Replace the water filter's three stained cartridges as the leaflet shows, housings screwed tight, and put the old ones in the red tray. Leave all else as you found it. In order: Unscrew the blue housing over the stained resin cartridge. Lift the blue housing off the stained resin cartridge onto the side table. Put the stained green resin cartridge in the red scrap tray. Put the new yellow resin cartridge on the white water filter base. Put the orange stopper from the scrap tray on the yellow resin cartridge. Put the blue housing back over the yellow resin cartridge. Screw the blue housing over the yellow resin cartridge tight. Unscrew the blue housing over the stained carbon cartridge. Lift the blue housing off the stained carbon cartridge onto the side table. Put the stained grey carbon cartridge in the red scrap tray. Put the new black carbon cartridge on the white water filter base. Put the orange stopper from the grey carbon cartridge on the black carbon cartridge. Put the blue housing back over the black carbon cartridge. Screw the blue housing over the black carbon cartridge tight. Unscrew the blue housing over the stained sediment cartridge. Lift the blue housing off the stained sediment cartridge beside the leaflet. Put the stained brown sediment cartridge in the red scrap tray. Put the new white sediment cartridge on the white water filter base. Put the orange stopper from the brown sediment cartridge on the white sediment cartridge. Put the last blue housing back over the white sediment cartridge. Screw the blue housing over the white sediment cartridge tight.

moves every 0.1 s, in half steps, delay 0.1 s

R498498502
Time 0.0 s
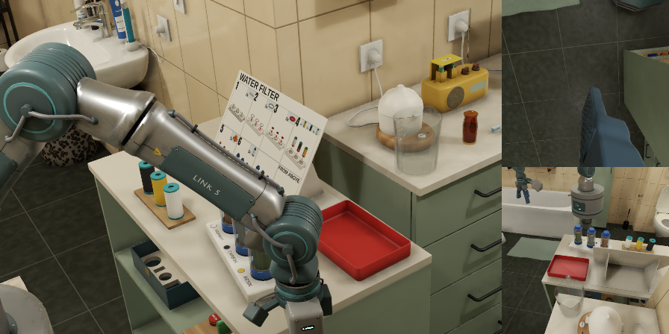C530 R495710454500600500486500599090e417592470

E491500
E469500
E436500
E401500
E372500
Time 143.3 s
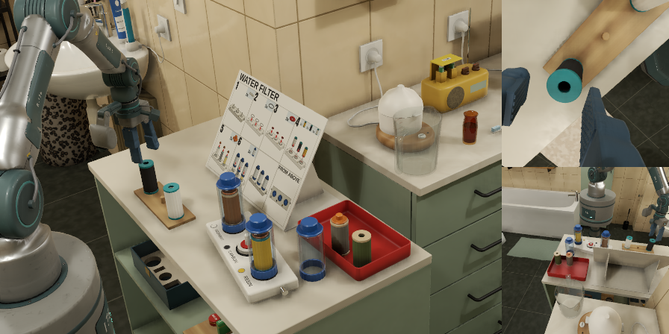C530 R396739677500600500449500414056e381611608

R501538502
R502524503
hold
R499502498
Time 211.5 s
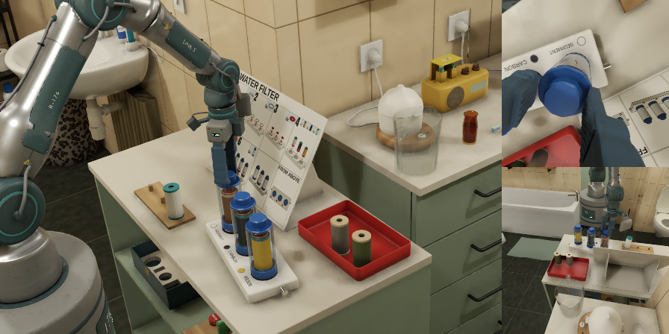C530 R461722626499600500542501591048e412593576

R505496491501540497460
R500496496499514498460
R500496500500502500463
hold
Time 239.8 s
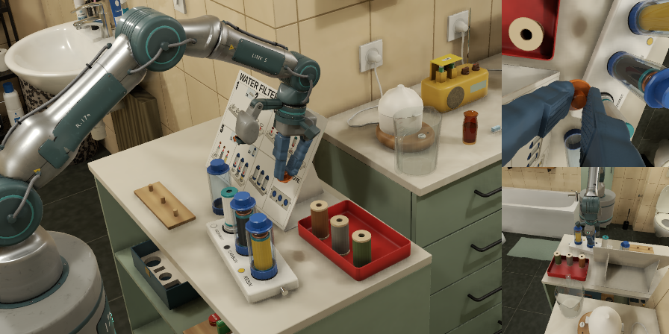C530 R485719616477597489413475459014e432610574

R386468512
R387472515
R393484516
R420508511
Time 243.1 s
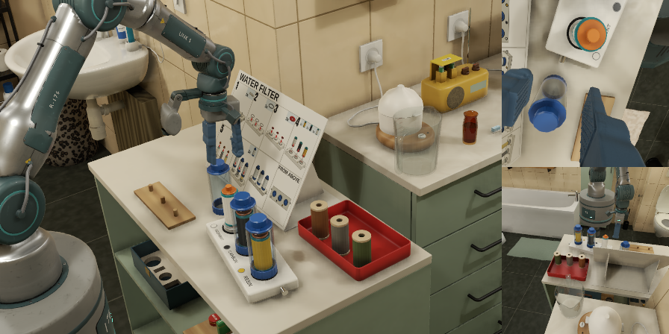C530 R449717640492600495410491457053e408596583

R473512574510500485500
R481522549508500488500
R490518520
hold
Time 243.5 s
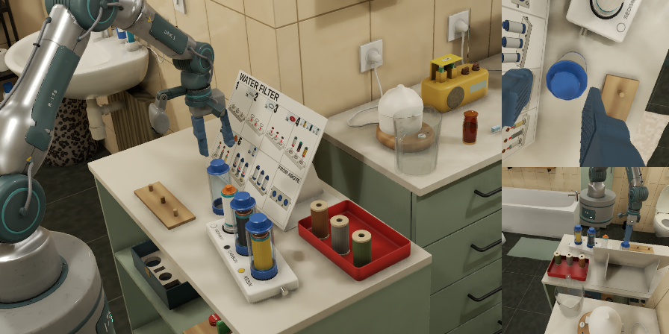C530 R445721652500600499410500456053e404598588

R499496497
hold
R498500499
R500518500
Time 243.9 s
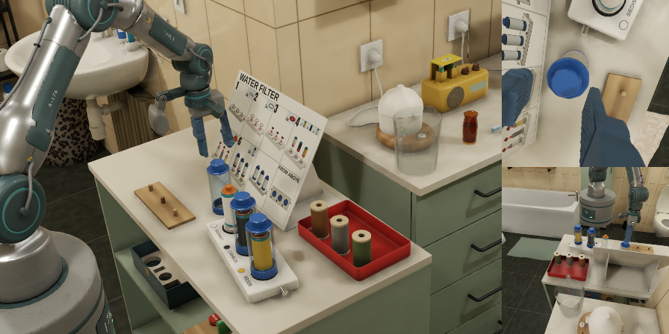C530 R445721652500600500410500457053e404598588

R502536501
R502544501
R500540500
R501528498
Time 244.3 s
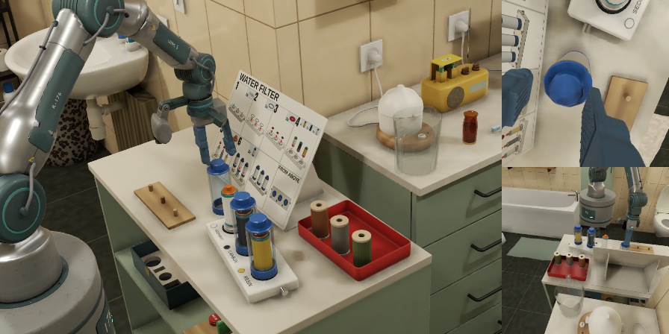C530 R446730653500600500410500457053e406603592

R503516499
R503506499
hold
hold
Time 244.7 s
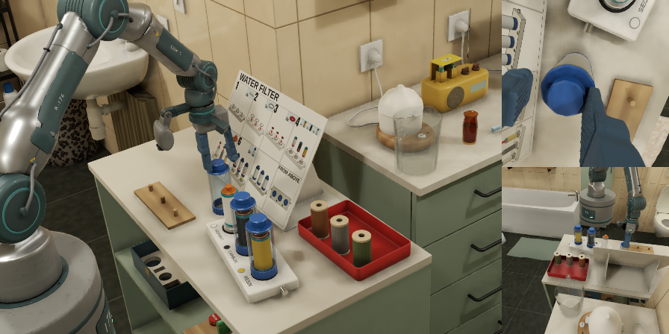C530 R446732653500600500410500457053e407605593

R499496497501502498460
R499496497501502498460
R498496499500500500460
R498498499500500500463
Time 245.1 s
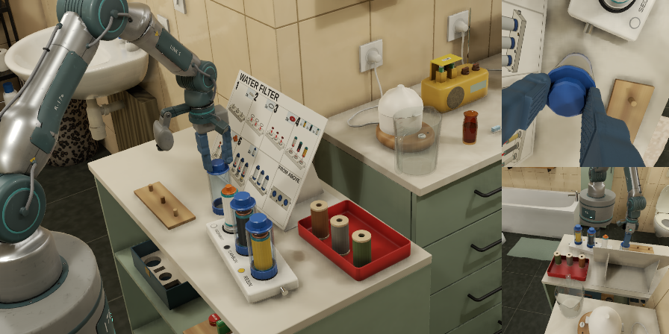C530 R447732653500600500410500457036e407604593

hold
hold
R498466495500488500500
R497434492500474500500
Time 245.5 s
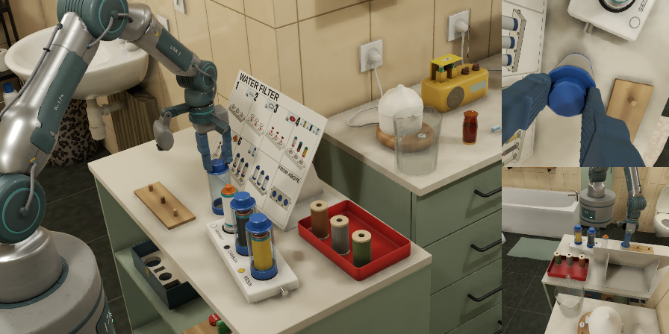C530 R446731653500600500411500455036e407604592

R495404479503454499500
R492398463500436500500
R488400440500422500500
R487408423500414500500
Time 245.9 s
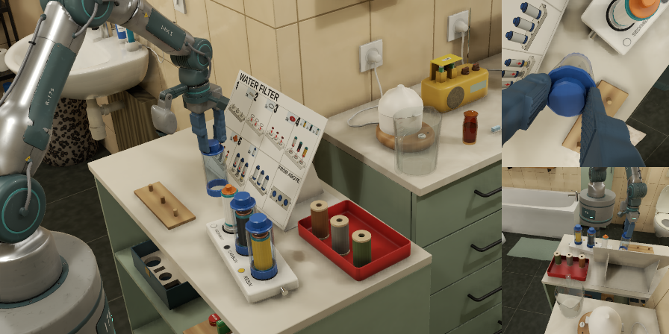C530 R445712646500600501437501422036e401591581

R495414411500410500500
R510416409497408499500
R529418418497410499500
R543420430498412498500
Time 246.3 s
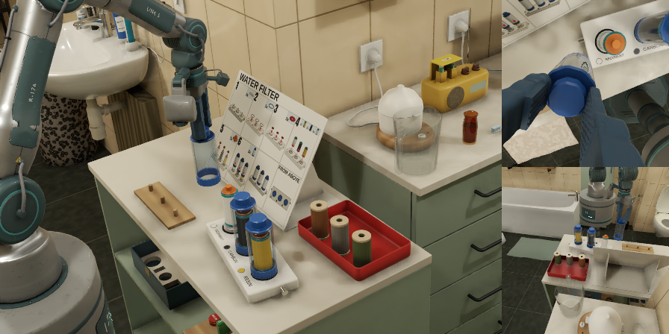C530 R447695629500600501496501400036e396580566

R558426438498422500500
R565438445498432500500
R556470459500448500500
R536502473501464498500
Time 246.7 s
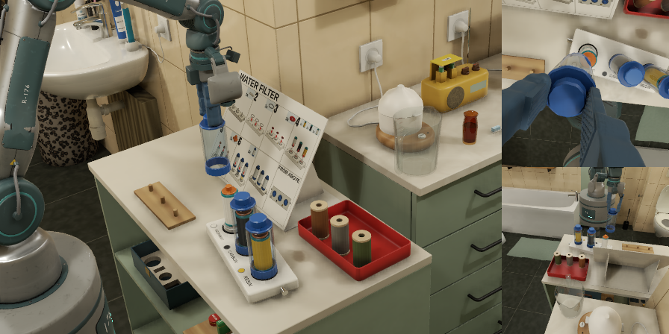C530 R459683618499600501544501410036e398577558

R516512486499482497500
hold
hold
hold
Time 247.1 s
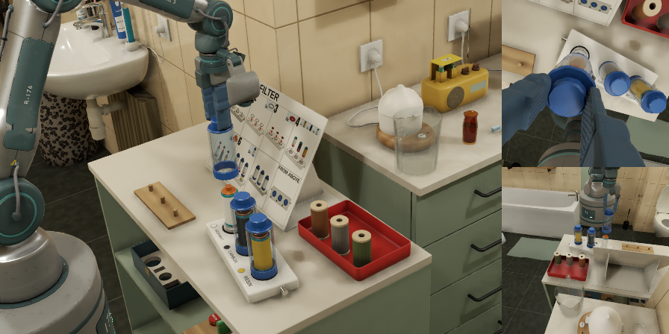C530 R461685617500600500551500414036e399578559

R499524497
R499550497
R498570499
R497572498
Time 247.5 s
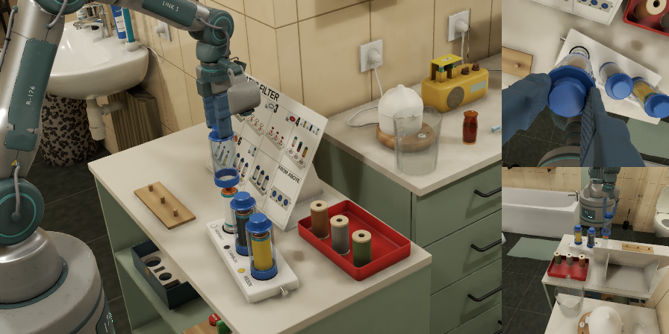C530 R461694617500600500551500414036e402580561

R497578498
R498580499
R499578502
R499570502
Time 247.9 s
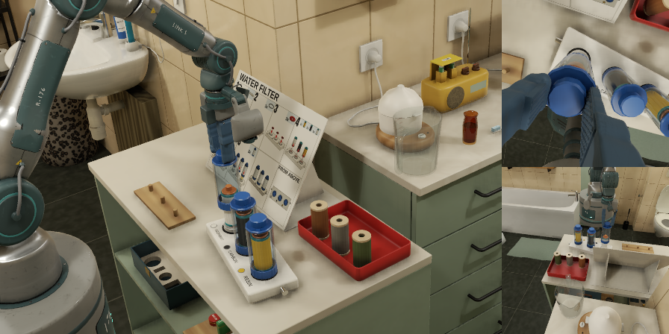C530 R461711617500600500551500414036e408586567

R497554501
R497538498
R497524498
R498518499
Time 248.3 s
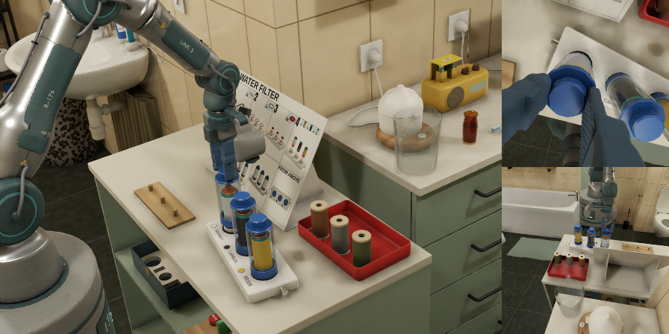C530 R461721617500600500551500414036e411590570

R498508499
hold
hold
R490500497502536501500
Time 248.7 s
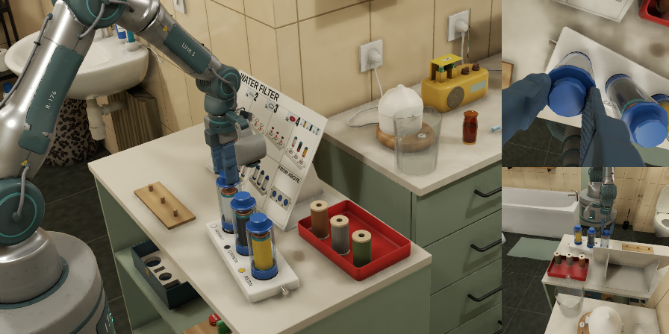C530 R462722617500600500551500414036e412590571

R485502494502574501500
R480502495502604501500
R480500498502616501500
R480500502502622502500
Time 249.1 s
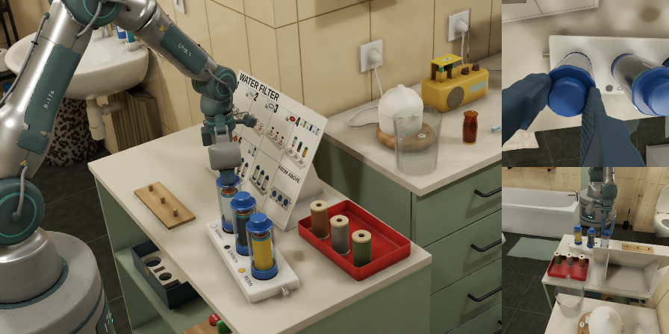C530 R459722617501600500489500401036e410589571

R481500506502624502500
R482500510503624501500
R487500513503624501500
R490500515503624500500
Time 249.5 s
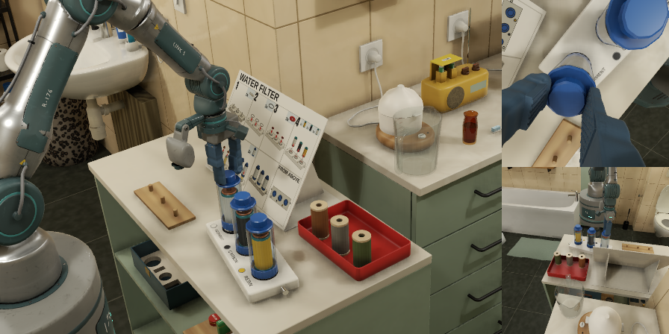C530 R456722619501600499417500445036e409589572

R493500517503624499500
R497500518503624499500
R501500518502624498500
R505500516502624498500
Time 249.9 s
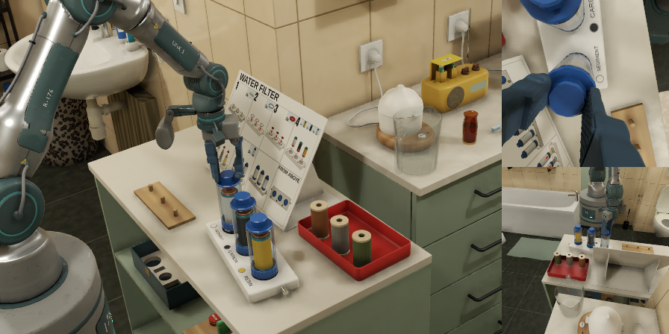C530 R455722623500600499404500528036e409590574

R508500514501622498500
R513500511503622498500
R515500508503624497500
R518502503501624498500
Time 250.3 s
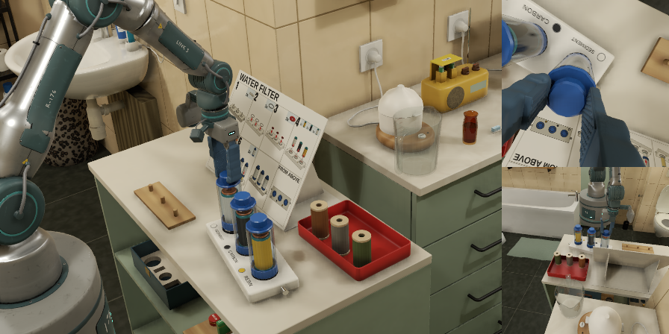C530 R458722625500600499460500591036e410592575

R518502499501624498500
R517502495500624498500
R516502492500624498500
R514502488500624498500
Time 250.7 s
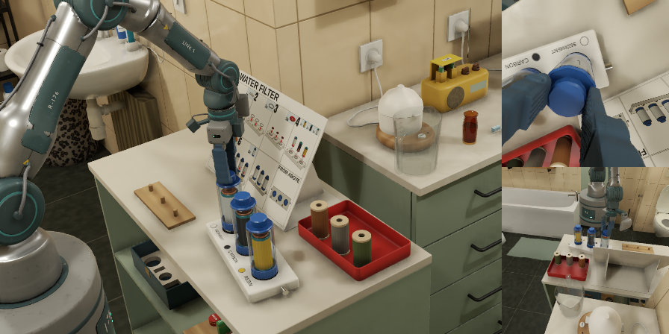C530 R461722625499600500544500590036e412593575

R513502485499624498500
R509500483499624498500
R506500479498624499500
R502500479498626499500
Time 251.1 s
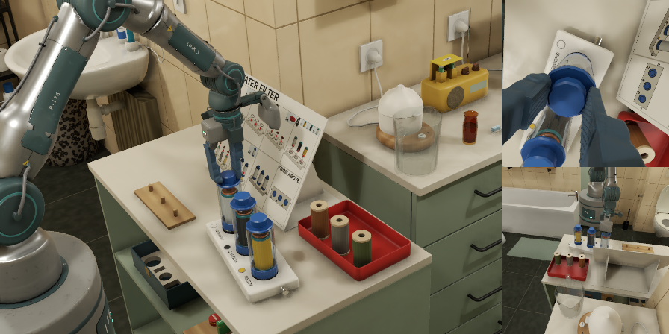C530 R464722622499600500597500525036e414593574

R497500479498622500500
R494500482498602500500
R493500487498578500500
R495500491498544501500
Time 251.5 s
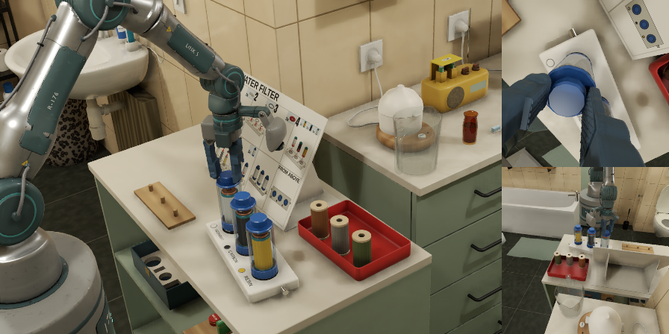C530 R463722619500600501589500454036e413592572

R497500495498518501500
hold
hold
R499500498500500500515
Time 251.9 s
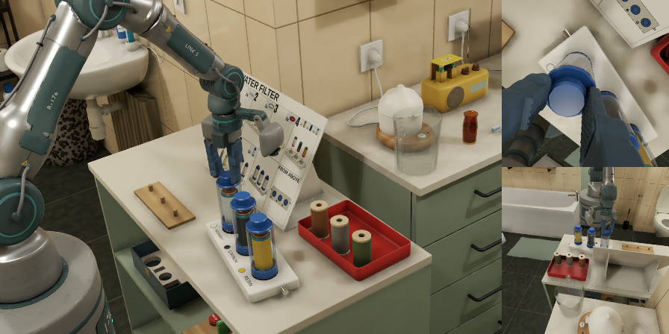C530 R463722619500600500585500448036e413592572

R499500498500500500511
hold
hold
R499496498500494500500
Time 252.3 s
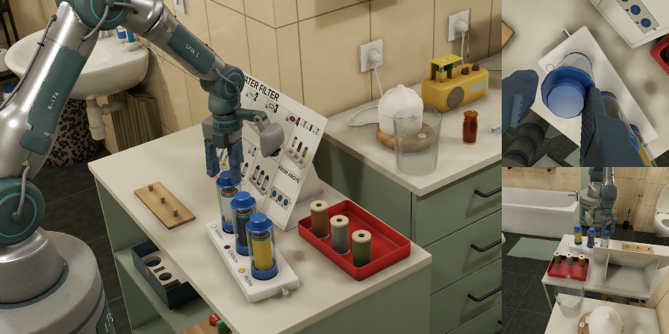C530 R463723619500600500585500448047e413592572

R503494501500464500500
R507492508500428500500
R506494513500398500500
R502498518500382500500
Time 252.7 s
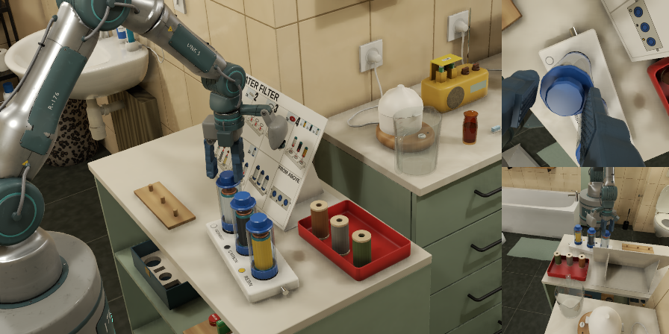C530 R465722621499600499599500489047e414593573

R494498519502376500500
R488498519502376500500
R484496516502376501500
R482496515500374500500
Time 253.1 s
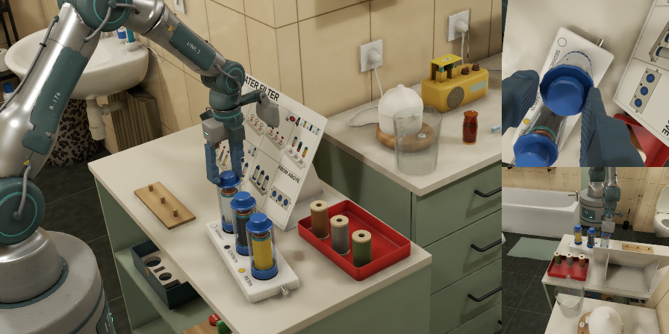C530 R463722625500600499572501570047e413594575

R479496510500374500500
R476496506500376500500
R477496500501376502500
R477494495500376502500
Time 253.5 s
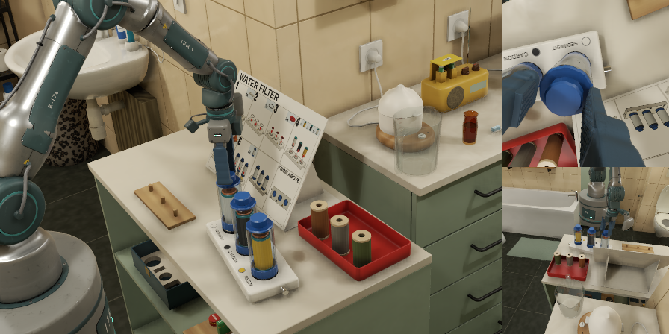C530 R459722627500600499491501600047e411593576

R479496490502376500500
R478496484502376501500
R482498480500374500500
R485498478500378500500
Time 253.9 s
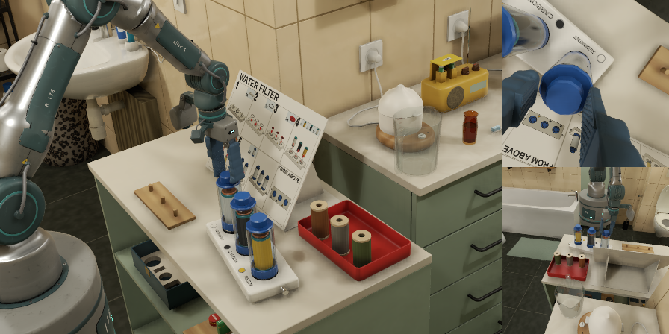C530 R455722624501600500417501556047e408590574

R492498481498398501500
R498498484498422501460
R502496489500456500460
R500498494500484500460
